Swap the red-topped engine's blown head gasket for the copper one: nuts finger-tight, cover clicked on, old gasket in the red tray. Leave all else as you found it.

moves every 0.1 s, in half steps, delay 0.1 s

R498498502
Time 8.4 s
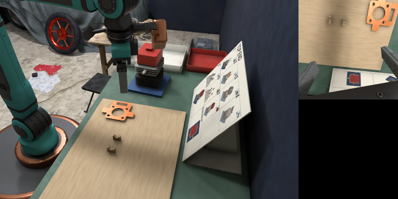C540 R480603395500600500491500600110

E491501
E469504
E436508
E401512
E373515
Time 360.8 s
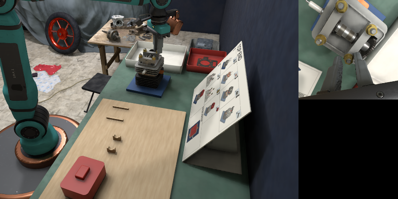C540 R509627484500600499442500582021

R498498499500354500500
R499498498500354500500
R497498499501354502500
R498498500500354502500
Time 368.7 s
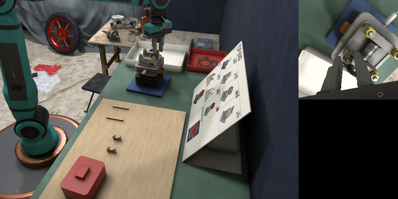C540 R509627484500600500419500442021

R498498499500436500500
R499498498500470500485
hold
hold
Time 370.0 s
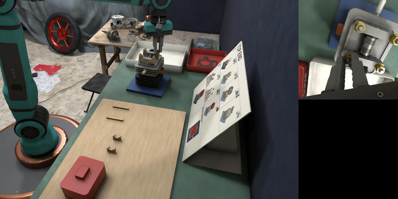C540 R509627484500600500401500488012

R498498498502646498500
R499498498501646498500
R499498498501646497500
R499498498500646500500
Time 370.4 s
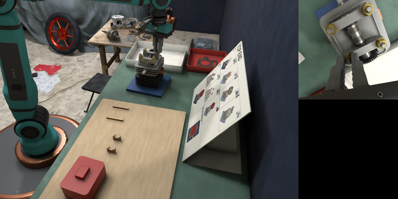C540 R509627484500600500423500564012

R498498499500646500500
R498498499500646500500
R499498498500646500500
R500498498500646500500
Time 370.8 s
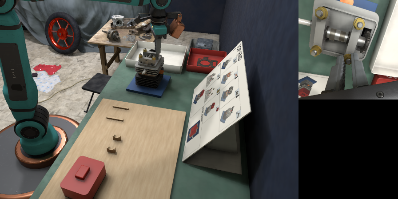C540 R509627484500600500494500600012

R500498498500646500500
R499498498498646501500
R499498498498646501500
R499498499497646500500
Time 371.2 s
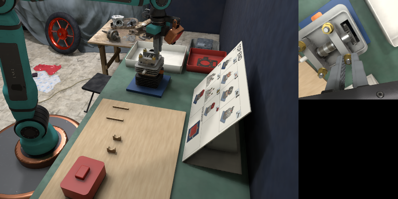C540 R509627485500600501568500573012

R500498497498648499500
R499498497498648499500
R498498498500646500500
R498498498500646500500
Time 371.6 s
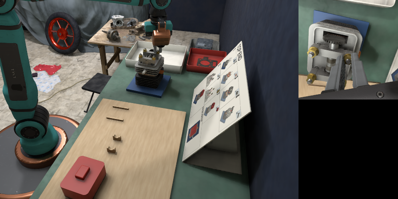C540 R509627485500600500600500500012

R498498498500642500500
R498498496500632500500
R498498497500610500500
R497498497500572500500
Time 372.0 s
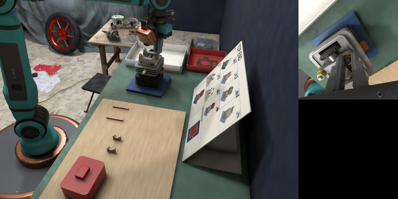C540 R509627485500600500564500423012

hold
hold
hold
hold
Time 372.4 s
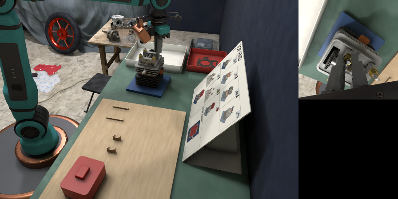C540 R509627485500600500545500410012

R498498499500500500500
hold
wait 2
R498498499500500500514
R498498499500500500509
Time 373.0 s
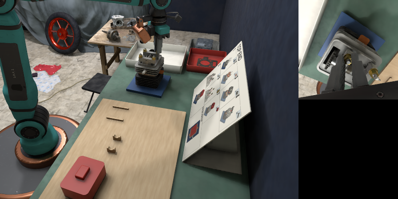C540 R509627485500600500544500410013

hold
R498498499500472500500
R498496499500430500500
R496496498500390500500
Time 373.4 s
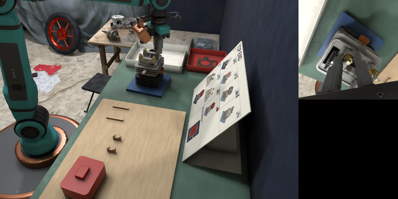C540 R509627484500600500550500413021

R497496498500366500500
R499498499500358500500
R499498498500354500500
R499498498500354500500
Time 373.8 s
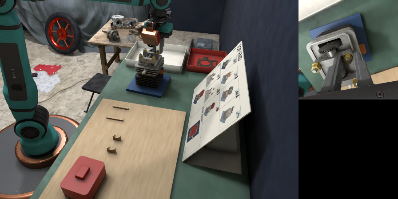C540 R509627484500600500595500467021

R498498499500354498500
R498498500500354498500
R498498500500354498500
R498498499500354500500
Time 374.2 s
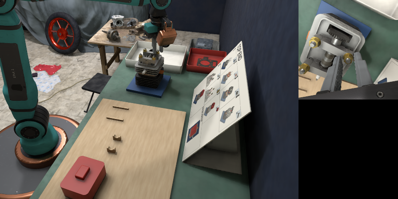C540 R509627484500600500589500546021

R498498499500354500500
R497498500500354500500
R497498499500354500500
R497496499500354500500
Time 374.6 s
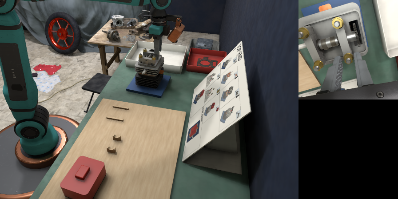C540 R509627484500600500527500596021

R498496498500354500500
R498496500500354500500
R498498500500354500500
R498498499500354500500
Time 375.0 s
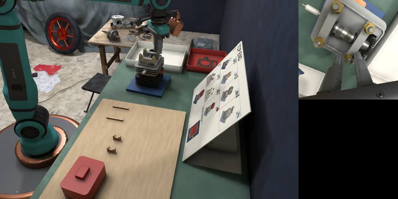C540 R509627484500600499449500586021

R498498499500354500500
R499498499501354501500
R497498499501354502500
R498498501500354500500
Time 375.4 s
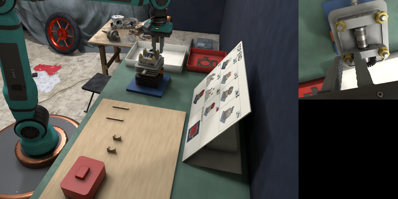C540 R509627484500600500402500522021

R498498500500354500500
R498498500500358500500
R498498499500368500500
R498498499500390500500
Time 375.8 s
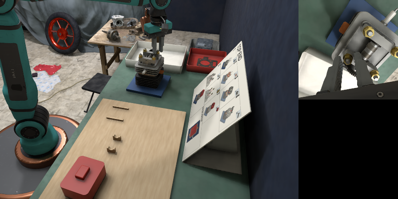C540 R509627484500600500422500438021

R498496499500428500500
R499496499500464500485
hold
hold
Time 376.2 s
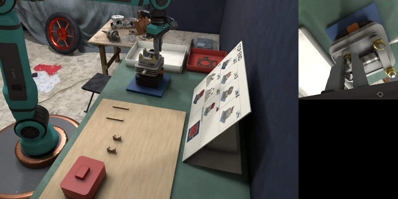C540 R509627484500600500445500417013

hold
R499498498500518500500
R499498498500560500500
R499498498500602500500
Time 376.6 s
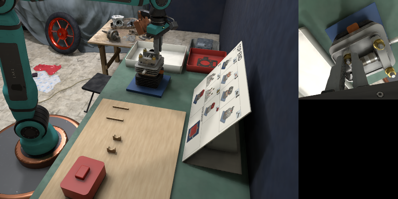C540 R509627484500600500442500419012

R499498498500632500500
R499498499500644500500
R498498499500646500500
R498498499500648500500
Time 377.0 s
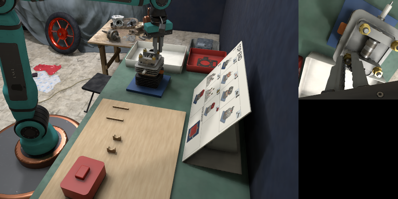C540 R509627484500600500403500475012

R498498498500648500500
R498498498500648500500
R499498498499646498500
R499498498499646498500
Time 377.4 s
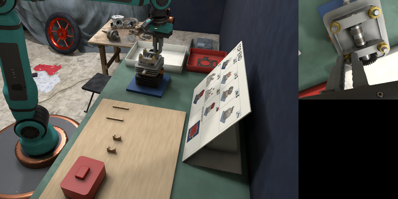C540 R509627484499600500416500554012

R499498498499648498500
R498498499498648499500
R499498497498648499500
R499498498500648500500
